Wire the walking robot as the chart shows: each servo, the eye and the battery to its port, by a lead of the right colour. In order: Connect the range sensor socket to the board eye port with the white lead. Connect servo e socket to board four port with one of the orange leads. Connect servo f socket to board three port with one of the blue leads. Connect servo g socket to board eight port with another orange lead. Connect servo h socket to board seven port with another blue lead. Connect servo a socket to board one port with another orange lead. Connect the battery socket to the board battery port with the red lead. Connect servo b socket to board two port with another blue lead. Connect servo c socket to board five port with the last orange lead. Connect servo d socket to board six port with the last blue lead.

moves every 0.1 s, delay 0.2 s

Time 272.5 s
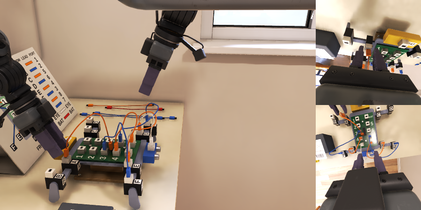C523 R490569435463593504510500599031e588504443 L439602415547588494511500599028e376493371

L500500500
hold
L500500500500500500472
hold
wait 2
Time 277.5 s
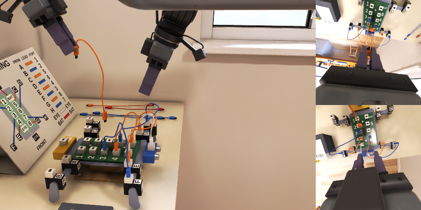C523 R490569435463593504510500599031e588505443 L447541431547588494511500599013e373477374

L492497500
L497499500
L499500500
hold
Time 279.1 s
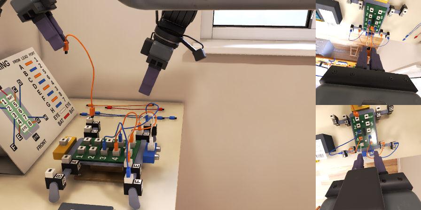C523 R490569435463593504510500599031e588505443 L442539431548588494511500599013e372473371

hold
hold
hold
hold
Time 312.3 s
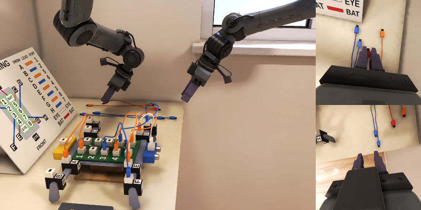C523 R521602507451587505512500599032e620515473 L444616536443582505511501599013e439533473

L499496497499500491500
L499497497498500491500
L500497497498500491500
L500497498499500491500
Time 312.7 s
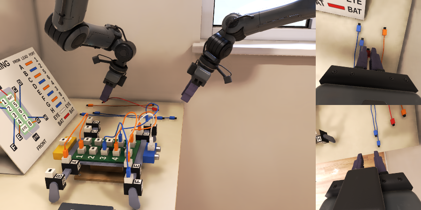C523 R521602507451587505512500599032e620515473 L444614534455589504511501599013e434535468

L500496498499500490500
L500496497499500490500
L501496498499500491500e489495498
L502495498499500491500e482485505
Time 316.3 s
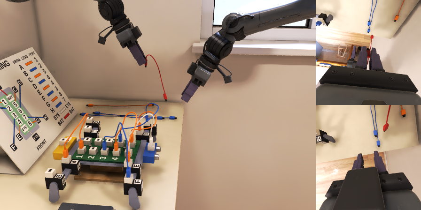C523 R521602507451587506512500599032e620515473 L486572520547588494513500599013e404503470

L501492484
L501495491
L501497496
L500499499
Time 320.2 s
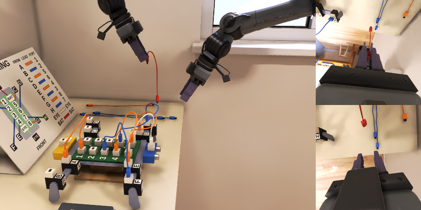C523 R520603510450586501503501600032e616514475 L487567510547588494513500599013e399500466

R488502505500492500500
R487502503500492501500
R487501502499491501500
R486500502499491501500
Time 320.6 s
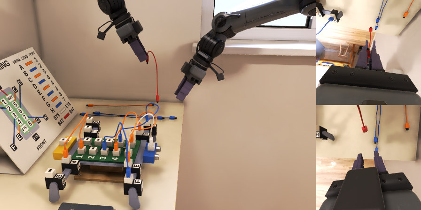C523 R515603512449586494490501599032e608512479 L487567510547588494513500599013e399500466

R485500502500492500500
R484501500500492500503
R483501500500493501500
R483501500500495501497
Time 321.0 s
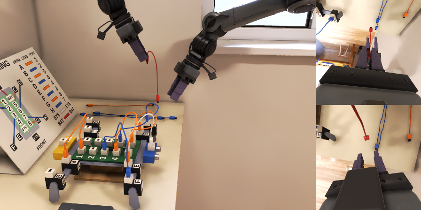C523 R509604513450585486476502597032e598511482 L487567510547588493513500599013e399500466

R483501497500497500500
R483501494
R487500494
R492500497
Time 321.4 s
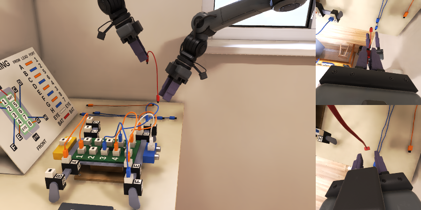C523 R501604513450585482468502595034e588510483 L487567510547588493513500599013e399500466

hold
R499500500
hold
hold
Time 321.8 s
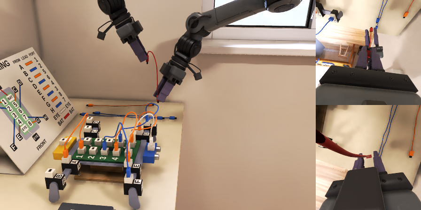C523 R497604511450585482468502595029e586511483 L487567510547588493513500599013e399500466

R500500500500500500471
hold
hold
hold
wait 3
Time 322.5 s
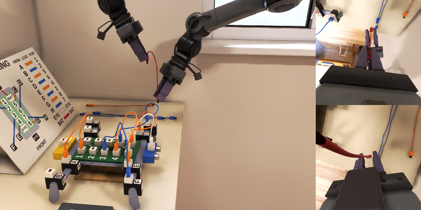C523 R497604511450585482468502595018e586511483 L487567510547588493513500599013e399500466

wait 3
R498499499500501500500 L498501499
R495497498500502500500 L495502497
R491495495500504499500 L490504495500501500500
R487493493500506499500e502499500 L486506493500502499500
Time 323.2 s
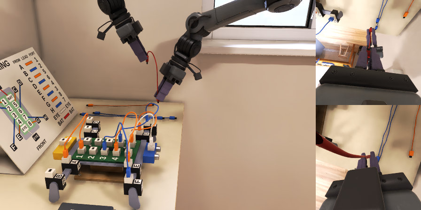C523 R497604511450585482469502595013e586511483 L487567509547588493513500599013e399500465

R485491491500508499500 L481507491500502499500
R483489491500509499500 L479508489500502500500
R482490490500509500500 L478509489500502500500
R481490490501509500500 L478509490500503500500
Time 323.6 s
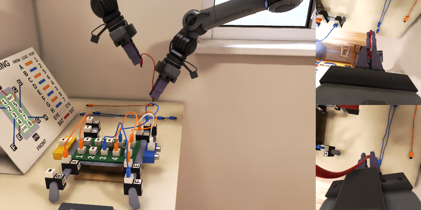C523 R492601508450586486477502597013e586511483 L481569506548587492515500599013e395497461

R482489491501510499500 L478509491
R482488491500510499500 L479509490500502500500
R482490490500509499500 L480509490500502500500
R482491490500509499500 L480509489500502500500
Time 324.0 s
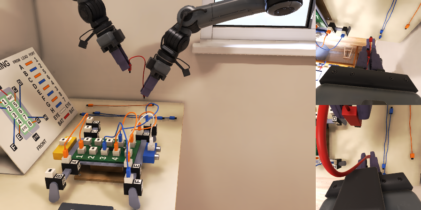C523 R484596504449586495492502600013e586513481 L471573502548588491518500598013e391493455

R482490491500509499500 L479509489500503499500
R482489491501509499500 L478509489
R482489490501509499500 L479509490500502500500
R482490490500509499500 L479510489500502500500
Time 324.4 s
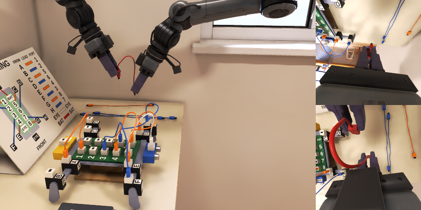C523 R476592500450587502506502600013e582514480 L462577497548587489522500597013e388489450

R484490491500509499500 L481509490500502500500
R486492492501507499500 L483506492500502500500
R490494495501505499500 L489504495
R495497497500503500500 L493503497
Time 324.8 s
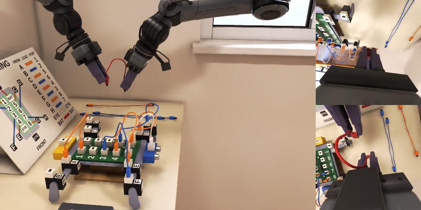C523 R469587496453588509520501598013e576515479 L453581492548587488525500597013e386485446

R498498499e498497501
hold
R500500500
hold
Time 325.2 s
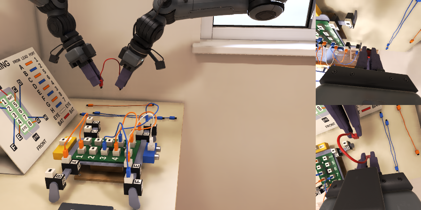C523 R466585494453588512525500597013e573515478 L449582491548587487526500597013e385483445

hold
L500500500
B496500502
B485501507
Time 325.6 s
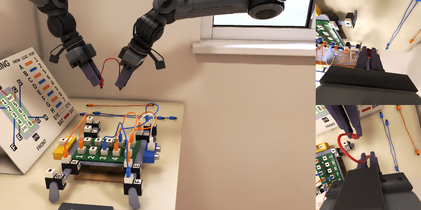C523 R466585494453588512525500597013e573515478 L449582491548587487526500597013e385483445

B470503515
B457503522
B448503526
B444504527
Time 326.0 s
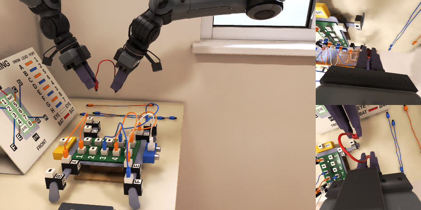C523 R461585484453588510522500598013e570515473 L445582480548587488523500597013e383483436

B445504527
B452503524
B462503519
B476502512
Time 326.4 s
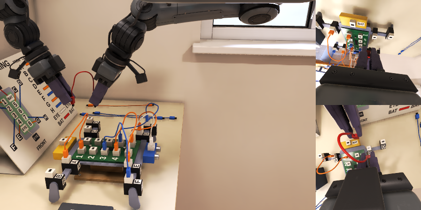C523 R451586454452588506514500599013e560515453 L435583449549587492515500599013e377483400

hold
L501499504500501500500
L501499504
hold
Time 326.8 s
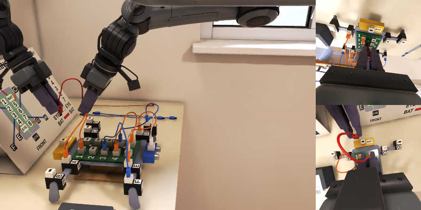C523 R448586443452588505511500599013e556515443 L432583437549587494512500599013e375483382

hold
hold
hold
hold
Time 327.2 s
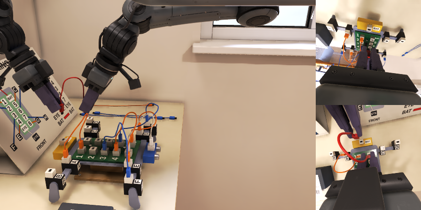C523 R448585444452588505511500599013e556515444 L432582438549587493513500599013e375483384

R500504499 L499504499
R499509498 L499509498
R499514497 L498514497
R499517497 L497517497500499501500
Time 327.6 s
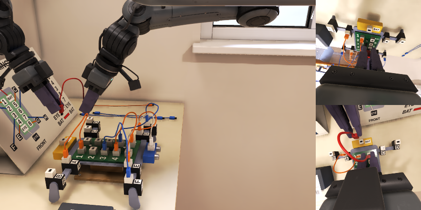C523 R448587443452588505511500599013e556515443 L432584438549587493513500599013e375484384

R499519498500500501500 L497518498
R500520499 L498519499
R501520500 L500519500
R500518501 L501519500
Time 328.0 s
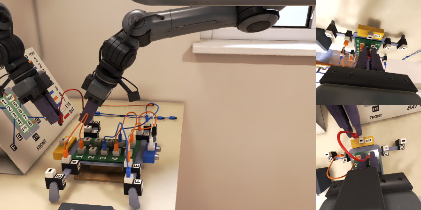C523 R447594442452587505511501599013e556518441 L431591437548587494512501599013e376487384

R500514501 L500515500
R500510500 L499511501
R500506500 L499506501
R500503500 L500503500
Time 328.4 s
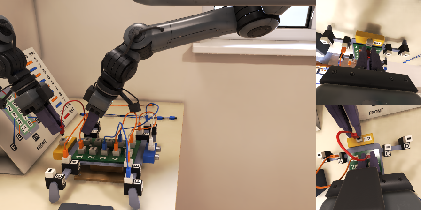C523 R447602443451587505511501599013e555521439 L431598437548587494512501599013e377492386

R499501500
L500500500
hold
hold
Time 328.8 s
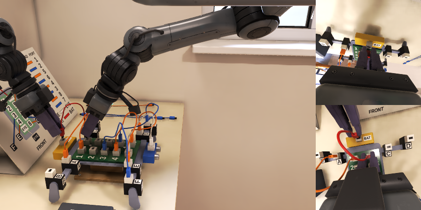C523 R447603442451587505511500599013e555521438 L431600437548587494512500599013e378493386

hold
hold
L500500501
R500500501
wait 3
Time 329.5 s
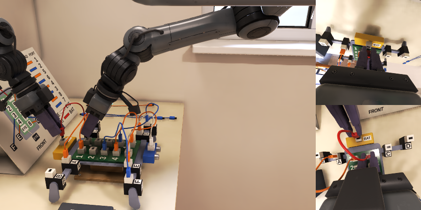C523 R447603443452587505511500599013e555521438 L431600437548587494512500599013e378493386

R500501500 L500501500
R501502500 L501503499
R501502500 L501503499
R500503500 L500503500
R499503500 L500503500
R499502500501499500500 L500503499
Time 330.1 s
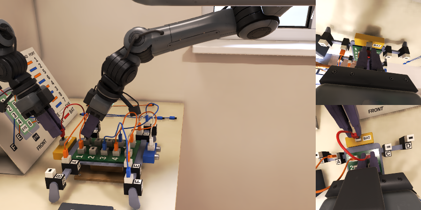C523 R447604443451587505511500599013e555521438 L431601437548587494512500599013e378494386

R500503500 L500503499
R500504500500500500500 L500503499
R500504500 L500504500500499500500
R500505499 L500506499
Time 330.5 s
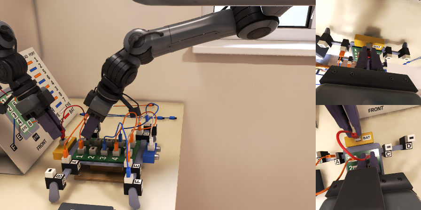C523 R447605443452587505510500600013e554522438 L431602437548587494512500599013e378494387

R500506500 L500507499
R500507500 L500507499
R500508500 L500506499
R500507500 L501505499
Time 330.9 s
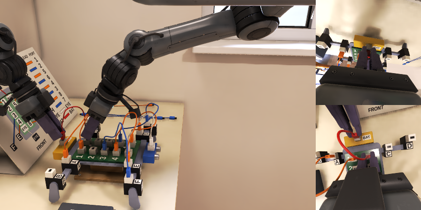C523 R447605443452587505510500599013e554522437 L431603437549587494511500599013e379495387

L501505499500500501500
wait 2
R500504500 L501504499
R500502500 L500502499
R500500500 L500500499
R500499500 L500499499
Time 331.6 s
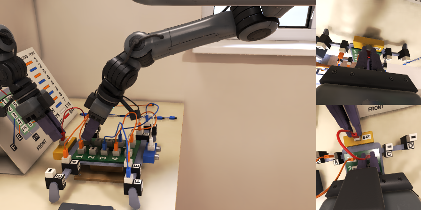C523 R447606443451587505510500599013e554522437 L431603437549587494512500599013e379496387

Re498496502
hold
hold
hold
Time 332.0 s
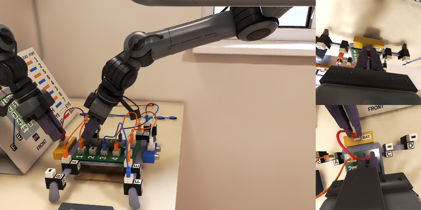C523 R447606443452587505510500599013e554522437 L431603437548587495511500599013e379495387

R500500500 L500501499
R500501499500500500514 L500502499499500500514
R500501499500500500512 L500502499500500500512
hold
hold
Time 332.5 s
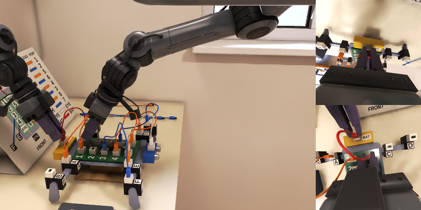C523 R447606443452587505510500599013e554521437 L431603437549587494511500599013e379495387

hold
hold
hold
hold
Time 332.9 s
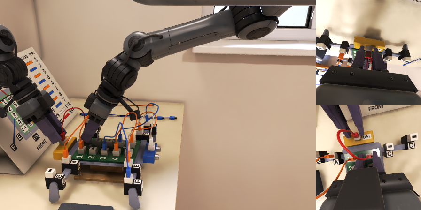C523 R447606443452587505510500599025e554522437 L431604437549587495511500599025e379496387

R501498500 L499497500
R503495500 L497494501
R505489500 L493489501
R507484500 L490484501
R510480500 L488479502
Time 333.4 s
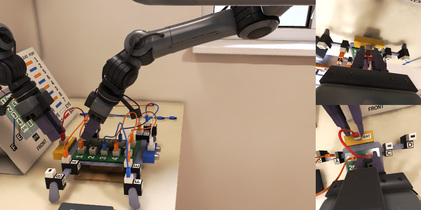C523 R448605443452587505510500599025e555521438 L430602437549587495511500599025e378495386

R511477499 L489477502
R512475499 L491478503
R511474500 L493479503
R512475501e512490510 L495480506
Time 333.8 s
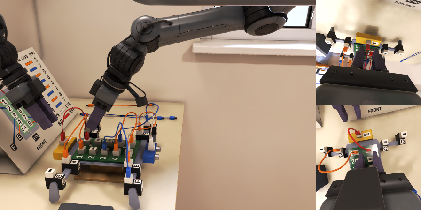C523 R453595442452587505510500599025e560520441 L425593438548587495511500599025e376488384

R513476500 L496482509
R514477501 L497484511
R515481501 L498486511
R516486502 L499490512
